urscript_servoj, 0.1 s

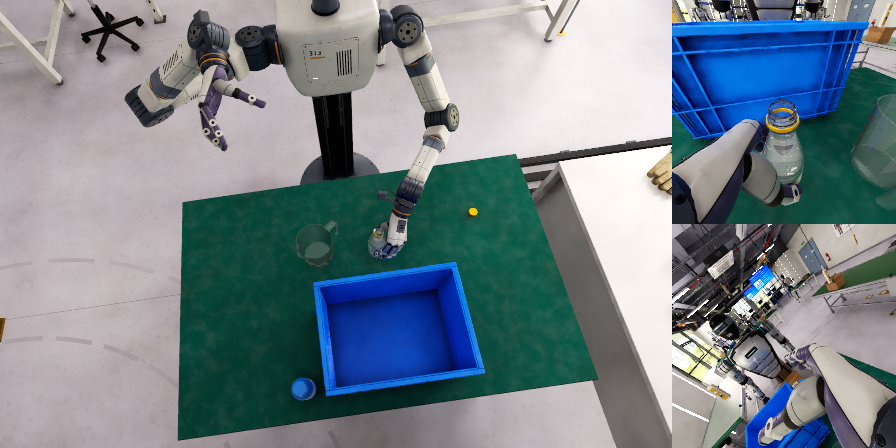R joints 91 61 -35 130 -120 91 -47, 490 -226 671, 71 66 -24, 67 -74 -4, 96, tips 15 -12 123, 21 106 124, 4 106 125, -13 107 122, -28 104 102. L joints 25 25 -36 93 36 -49 47, 594 65 78, 2 -58 -82, -100 -3 0, 53, tips 15 -11 125, 21 -78 126, 4 -80 126, -12 -76 122, -28 -74 109. Torso joints 805. Camera 1042 -60 1350, -39 0 -92, 13 99 -6
servoj([1.5957, 1.0648, -0.6146, 2.2638, -2.1012, 1.5823, -0.8187]) # right
rq_move(0) # right
set_thumb([0.015, -0.012, 0.123]) # right
set_index([0.021, 0.106, 0.124]) # right
set_middle([0.004, 0.106, 0.125]) # right
set_ring([-0.013, 0.107, 0.122]) # right
set_little([-0.028, 0.104, 0.102]) # right
servoj([0.4281, 0.4316, -0.6295, 1.6197, 0.6206, -0.8610, 0.8256]) # left
rq_move(114) # left
set_thumb([0.015, -0.011, 0.125]) # left
set_index([0.021, -0.078, 0.126]) # left
set_middle([0.004, -0.080, 0.126]) # left
set_ring([-0.012, -0.076, 0.122]) # left
set_little([-0.028, -0.074, 0.109]) # left
set_torso([0.805])

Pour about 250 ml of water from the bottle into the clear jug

rq_move(123) # left
set_thumb([0.015, -0.011, 0.124]) # left
set_index([0.021, -0.072, 0.126]) # left
set_ring([-0.012, -0.071, 0.122]) # left
set_little([-0.028, -0.069, 0.109]) # left
